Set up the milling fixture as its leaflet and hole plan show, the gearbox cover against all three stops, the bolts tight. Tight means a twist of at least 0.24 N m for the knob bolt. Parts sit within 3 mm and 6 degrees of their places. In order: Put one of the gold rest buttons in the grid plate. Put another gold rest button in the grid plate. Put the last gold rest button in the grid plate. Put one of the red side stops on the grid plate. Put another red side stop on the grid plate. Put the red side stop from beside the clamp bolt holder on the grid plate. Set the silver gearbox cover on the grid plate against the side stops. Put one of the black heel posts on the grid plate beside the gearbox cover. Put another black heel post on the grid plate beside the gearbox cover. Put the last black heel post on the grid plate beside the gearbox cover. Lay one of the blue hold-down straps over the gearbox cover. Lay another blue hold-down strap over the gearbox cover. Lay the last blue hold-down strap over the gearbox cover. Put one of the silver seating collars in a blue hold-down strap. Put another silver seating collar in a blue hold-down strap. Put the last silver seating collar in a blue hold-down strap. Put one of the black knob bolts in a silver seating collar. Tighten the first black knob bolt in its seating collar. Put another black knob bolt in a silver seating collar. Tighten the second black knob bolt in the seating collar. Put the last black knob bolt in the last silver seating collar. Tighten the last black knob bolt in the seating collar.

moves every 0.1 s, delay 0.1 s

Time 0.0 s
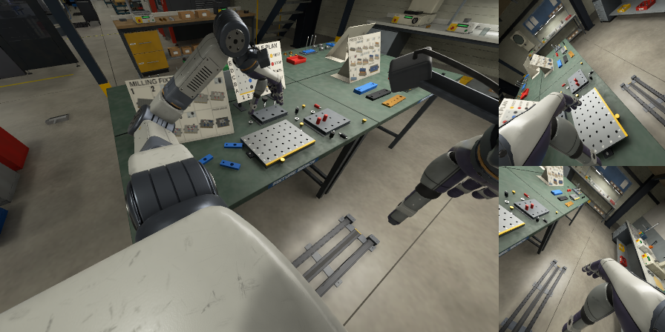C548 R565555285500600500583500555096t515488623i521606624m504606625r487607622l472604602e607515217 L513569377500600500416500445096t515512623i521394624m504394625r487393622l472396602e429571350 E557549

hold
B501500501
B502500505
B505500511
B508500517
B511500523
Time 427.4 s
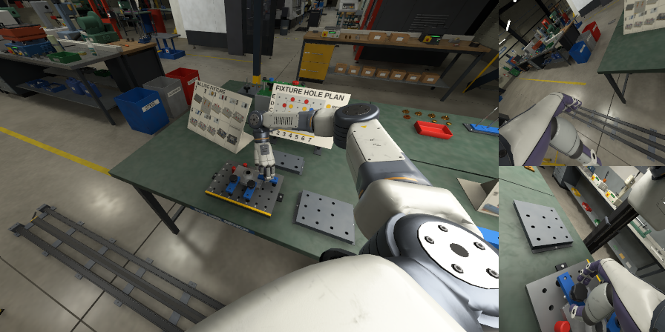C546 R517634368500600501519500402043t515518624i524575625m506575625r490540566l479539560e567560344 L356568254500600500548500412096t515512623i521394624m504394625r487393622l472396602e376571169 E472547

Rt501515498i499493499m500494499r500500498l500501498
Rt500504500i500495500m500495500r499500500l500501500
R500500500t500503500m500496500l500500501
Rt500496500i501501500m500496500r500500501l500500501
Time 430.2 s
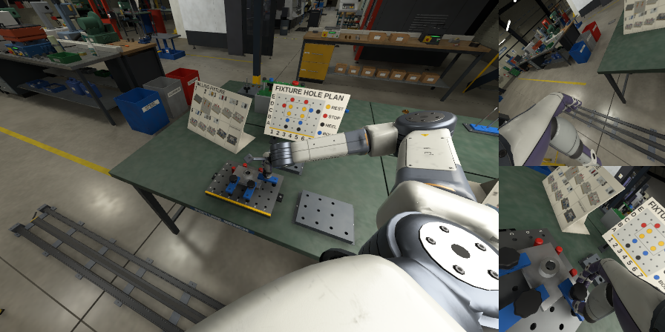C546 R518634368499600499502501600027t513526624i524568625m506566624r490543556l478542551e598557331 L356568254500600500548500412096t515512623i521394624m504394625r487393622l472396602e376571169 E472547

R496500501500563499500m499488496e447512528
R496499501500549499500t508530489m499489496
R496499501501526499500
hold
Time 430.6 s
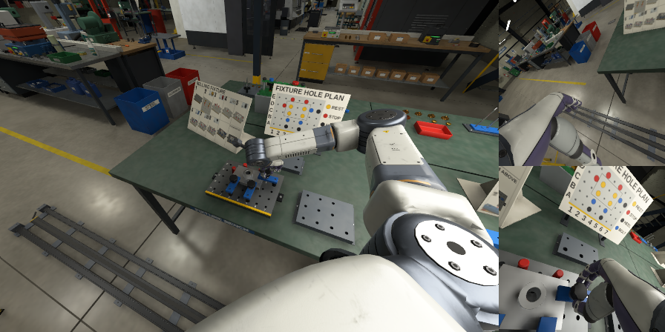C546 R518634368499600500567501574026t513526624i524569625m505566624r490543556l478542551e581561340 L356568254500600500548500412096t515512623i521394624m504394625r487393622l472396602e376571169 E472547

Rt509528490i498485496
Rt509527491
Rt508526491m501490497
Ri498485496
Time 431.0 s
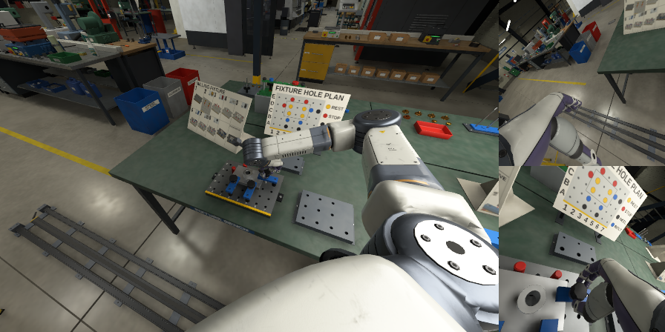C546 R518634368499600500569500572027t515526624i524569625m505566624r490543556l478542551e579562341 L356568254500600500548500412096t515512623i521394624m504394625r487393622l472396602e376571169 E472547

R497500502500500500500t507525492m501491497
hold
Rt504515496i499491498m500494498
Rt501503500i500498500m500499500
R497501503500491500500t500498500i500502500m500502500
R497501503500470500500t500497500i500504500m500504500
R498501502500451500500t501492500i500508500m500507500r500499501l500499501e537490483
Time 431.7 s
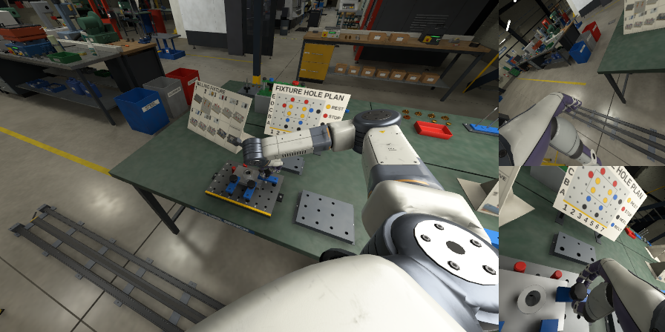C546 R518634368500600500567500574030t514525624i524570626m505568625r490543556l478542551e579562341 L356568254500600500548500412096t515512623i521394624m504394625r487393622l472396602e376571169 E472547

R500500500500440500500t501492500i500506500m501507500r500498504l500500503
R501499499500438500500t501494500i500503500l500499504
R501500499500437500500t500498500m501502500r500499507l501498506
R501500499500441500500e536489473
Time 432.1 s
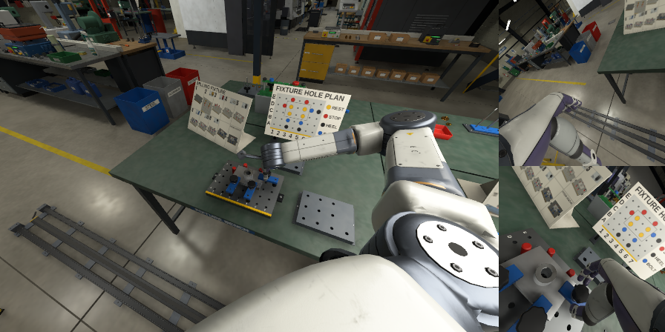C546 R517634368500600499494501600045t515516624i524577625m506577625r490541560l478541554e599558330 L356569254500600500548500412096t515512623i521394624m504394625r487393622l472396602e376572169 E472547

R500500500501449501500t500501500r500500504l500499502
R500499500500455501500r500500502l500500502e516488487
R500500500500459501500r500500502
R501499501500463501500
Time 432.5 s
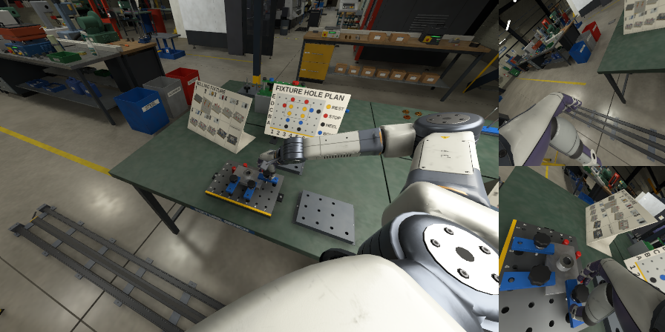C546 R517634368501600499434502575044t515517624i524577625m506577625r490540565l478540558e606554325 L356569254500600500548500412096t515512623i521394624m504394625r487393622l472396602e377571169 E472547

R501500501500467501500l501499501
R501500501500469501500
R500500501500469500500
R500500501500467500500e494509505 Le500500499
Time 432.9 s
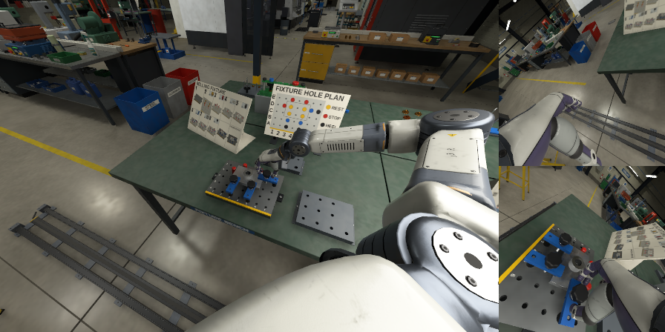C546 R518635368501600499410501544044t515517624i524577625m506577625r490540566l479539560e606552325 L356569254500600500548500412096t515512623i521394624m504394625r487393622l472396602e377572169 E472547

R499500500500464500500e492517506
R499500499500463501500
R500500500500456501500e482516514
R500500500500447500500
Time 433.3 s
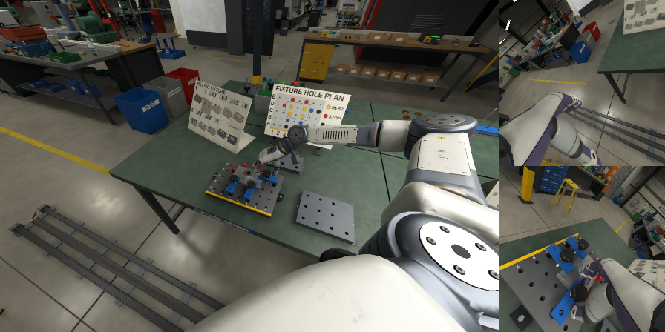C546 R518634368501600500400501501044t515517624i524577625m506577625r490540566l479539560e603557327 L356569254500600500548500412096t515512623i521394624m504394625r487393622l472396602e377571169 E472547

R499500500500440500500
R498499500500438500500
R499500500500437500500e450506527
R500500500500437499500
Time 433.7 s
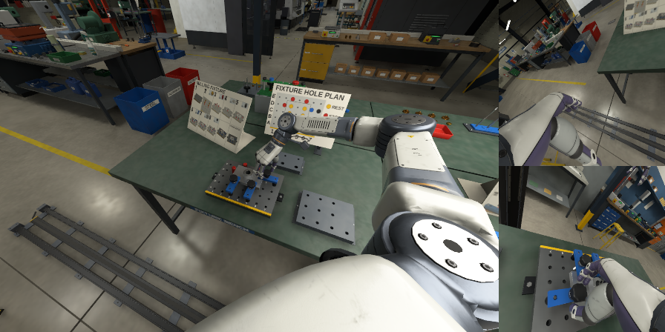C546 R517634368500600501425500434044t515517624i524577625m506577625r490540566l479539560e590561335 L356568254500600500548500412096t515512623i521394624m504394625r487393622l472396602e376571169 E472547

R500500500500438499500e451496520
R500500500500440498500
R501500501500456498500
R501500501500478498500
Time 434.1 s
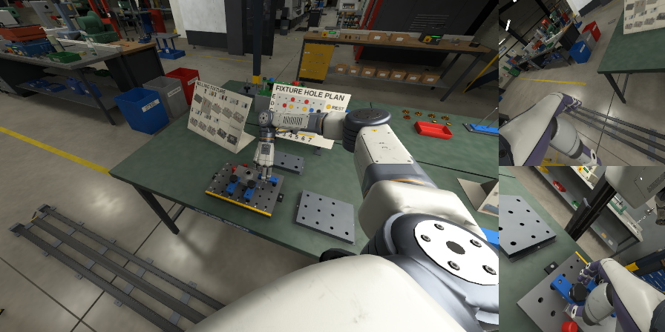C546 R517634368499600500505500400044t515517624i524577625m506577625r490540566l479539560e569562344 L356568254500600500548500412096t515512623i521394624m504394625r487393622l472396602e377571169 E472547

R502500501501494499500
hold
hold
Rt500509500i500490500m500491500
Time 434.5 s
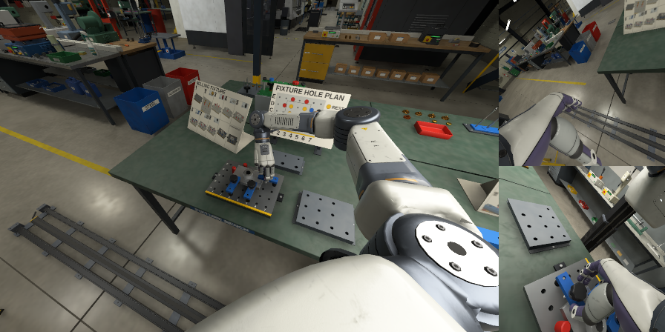C546 R517634368500600500515500401044t515517624i524577625m506577625r490540566l479539560e568562344 L356568254500600500548500412096t515512623i521394624m504394625r487393622l472396602e376571169 E472547

Rt500506500i500497500m500497500
Rt500501500i500498500
Rt500503500i500494500m500495500
R500500500500509500500i500494500m500495500e504497499
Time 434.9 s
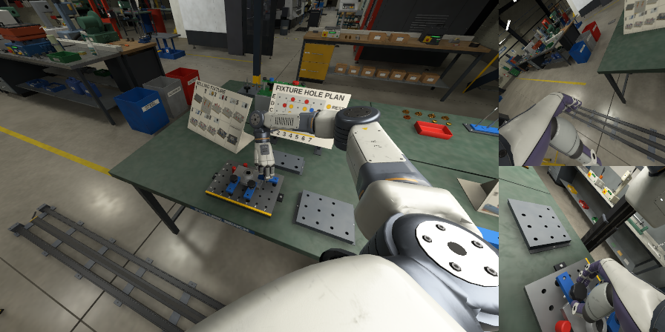C546 R518634368500600500515500401035t515523624i524572626m507572625r490540566l479539560e569562344 L356568254500600500548500412096t515512623i521394624m504394625r487393622l472396602e377571169 E472547

R500500500500529500500i500494500
R500500501500549500500t500504499i499495499
R500501500500560500500t502518495i498489497m499492497r500500498l500501498e544500484
R501500500500562500500t504531489i497482494m499486494r500500497l501500497
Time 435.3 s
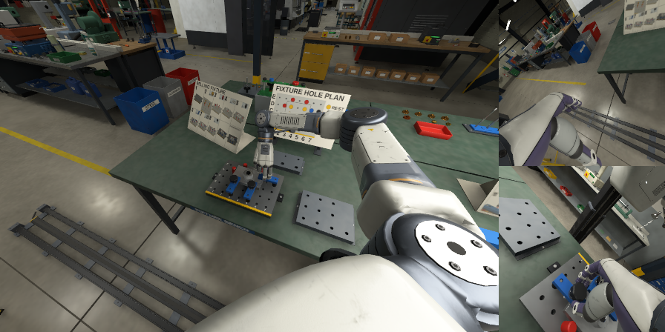C546 R518634368501600501483501401030t514523624i524569626m507568625r490540566l479539560e574562342 L356569254500600500548500412096t515512623i521394624m504394625r487393622l472396602e377571169 E472547

R501500500500563501500t506535486i497480493m499485493
R500500499500563501500t507535486i497479493m500485494r500500497l501500497e550493472
R500499499501563501500r500500497
R500499498501559501500t507533487i497480493m500487495l500500498
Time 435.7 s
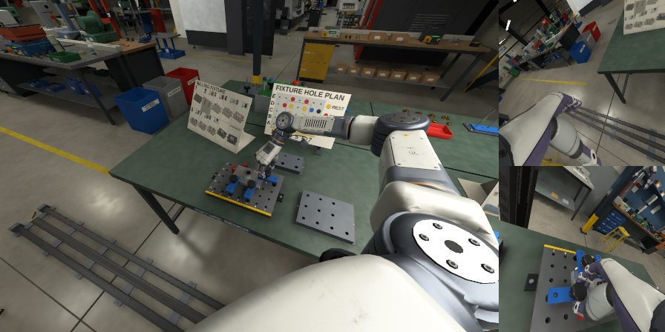C546 R517634369501600500416501445026t513526624i524568626m506565624r490540563l479539557e592560334 L356568254500600500548500412096t515512623i521394624m504394625r487393622l472396602e376571169 E472547

R500499498500551501500t507530489i498482494m499488495r500500497l500500498e529489478
R499500498500542501500t506526492i498485496m499490497l500500498
R499500498500537500500t506521494i498487496m500493497r500501497l500501498
R498500497501535500500t506518495i498489497m500494498r500501497l500501498
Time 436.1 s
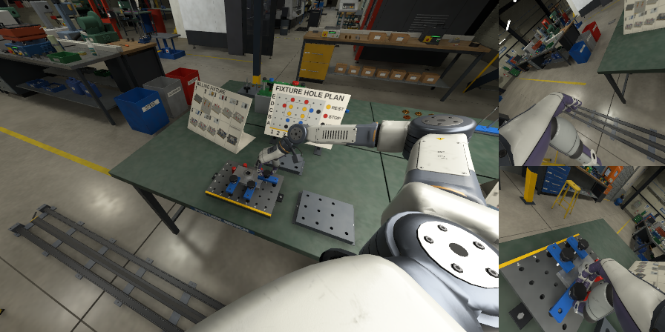C546 R518634369501600499401501511026t513525624i524567626m506565624r490540560l479539554e604556326 L356569254500600500548500412096t515512623i521394624m504394625r487393622l472396602e376571169 E472547

R498500497500533500500t506515496i498490497m500496498e505494496
R498500497500532500500t506515497m500496499r499501498l500501499
R498500497500532500500t507520495i498488497m500494498l500501499
R498500497500535500500t508526492i498485496m500491497r500502499
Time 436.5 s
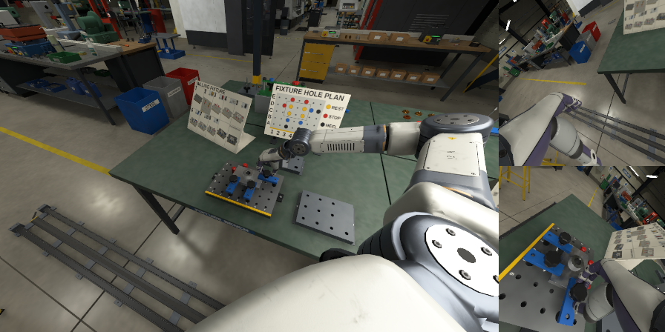C546 R518634369501600499415501553027t513524624i524567625m506566624r490541557l479540552e607554323 L356568254500600500548500412096t515512623i521394624m504394625r487393622l472396602e376571168 E472547

R498500498501538500500t508528490i498484495m500490496
R497500498501542500500t508527491l500501500e487506512
R496500498501549500500
R496499499500556500500
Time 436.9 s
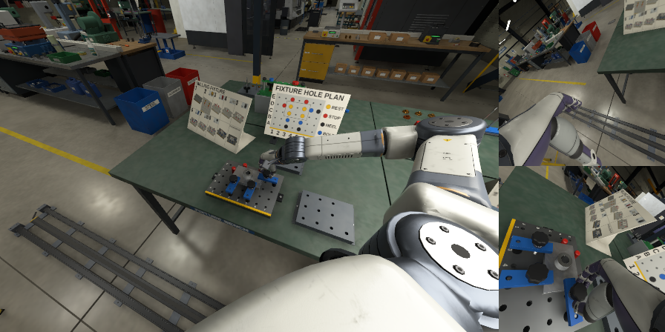C546 R518634369500600499450501587026t513526624i524568626m506566624r490543556l478541551e605556325 L356568254500600500548500412096t515512623i521394624m504394625r487393622l472396602e376571169 E472547

R496499499500560499500t508525492i498484495m500491497r499500500e456509532
R496499500500562499500t508524492i498485495m500492497e449508533
R495499500501562499500t508523493i498486496e446511530
R495499500501560499500t508522493e450513524
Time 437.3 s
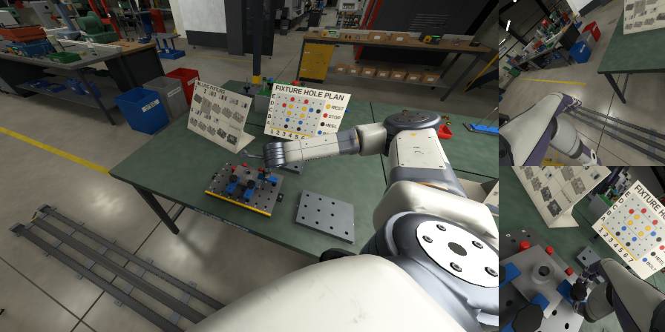C546 R518634368499600499523501597026t513525624i524567626m506566624r490543556l478542551e591559335 L356568254500600500548500412096t515512623i521394624m504394625r487393622l472396602e376571169 E472547

R496499501500540499500m500493498
R496499501500518499500t509522494
hold
hold
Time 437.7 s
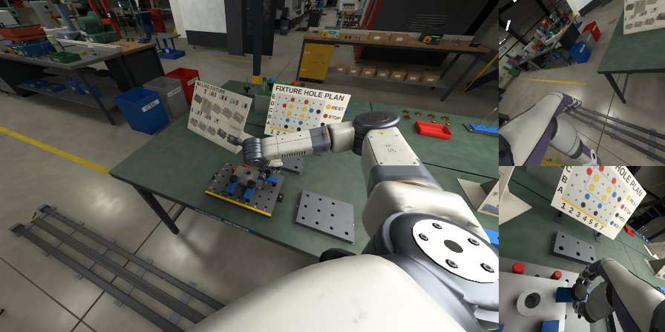C546 R518634368499600500572501569027t512526624i524568626m506566625r490543556l478542551e579563341 L356568254500600500548500412096t515512623i521394624m504394625r487393622l472396602e376571169 E472547

Rt511521494
Rt511520494
Ri498487496
hold
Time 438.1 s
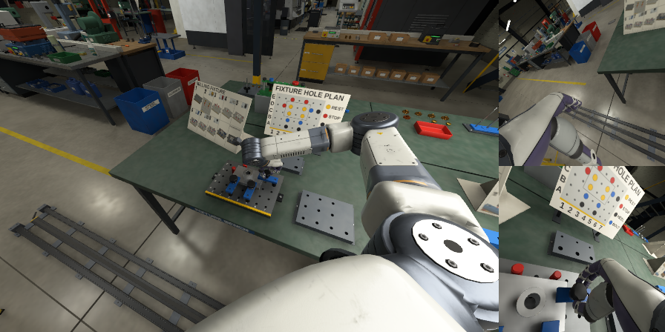C546 R518634368500600500572500569027t512526624i524568626m506566625r490543556l478542551e578563341 L356568254500600500548500412096t515512623i521394624m504394625r487393622l472396602e376571169 E472547

hold
Rt505509498i499493499m500496499
R496500502t500499500i500500501m500501500
Rt500498500i500502500m500502500
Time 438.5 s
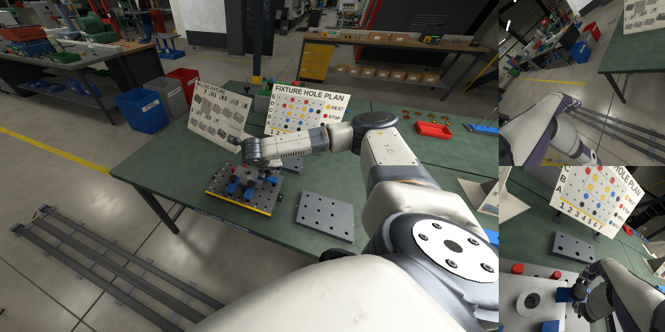C546 R518634368500600500572500569027t513525624i524569626m506567625r490543556l478542551e578563341 L356568254500600500548500412096t515512623i521394624m504394625r487393622l472396602e376571169 E472547

Rt500496500i500504500m500504500
Rt501492500i500508499m500508500r500499502l500499502
Rt502493500m501508499r501497504l500499503
Rt502496500i500504499m501507499r500498506l501498505
